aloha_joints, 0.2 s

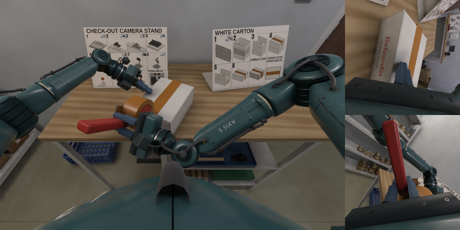R joints 88 13 -122 121 -40 -55 72, 361 154 1047, 45 89 1, 56 -29 77, 23. L joints 70 30 -69 58 116 -71 -2, 594 101 969, 1 -75 -66, -33 -62 71, 0. Torso joints 429. Base. Head 0 48. Camera 107 0 1355, 67 0 -74, 0 -100 0
[1.215, 0.524, -1.199, 1.015, 2.017, -1.234, -0.039, 0.00, 1.539, 0.230, -2.131, 2.118, -0.705, -0.965, 1.260, 0.21, 0.429, 0.000, 0.000, 0.000, 0.002, 0.839]

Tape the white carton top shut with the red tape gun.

[1.210, 0.520, -1.207, 1.010, 2.010, -1.234, -0.041, 0.00, 1.548, 0.269, -2.104, 2.115, -0.706, -0.916, 1.335, 0.00, 0.429, 0.000, 0.000, 0.000, 0.002, 0.838]
